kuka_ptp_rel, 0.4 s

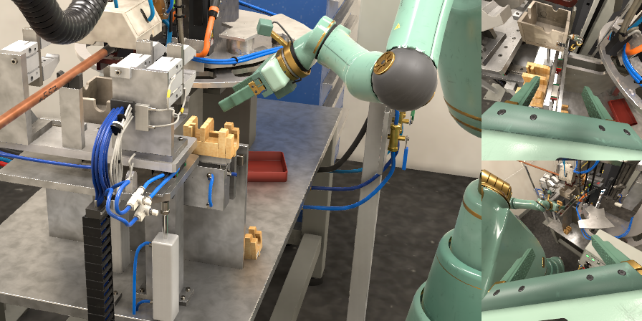R joints 89 42 -44 131 -91 88 -25, 282 -45 756, 0 76 -65, 100 6 7, 110. L joints -47 37 18 138 9 -78 -86, 271 488 383, 58 56 -59, 70 -72 0, 82. Torso joints 454. Camera -959 1200 904, 78 -46 -42, -50 -87 3

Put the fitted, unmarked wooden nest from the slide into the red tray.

R: PTP_REL {A1 -0.14, A2 0.10, A3 -0.02, A4 -0.09, A5 0.02, A6 -0.01, A7 -0.22}
L: PTP_REL {A1 -10.03, A2 -1.70, A3 16.79, A4 2.44, A5 28.95, A6 -2.45, A7 -10.52}
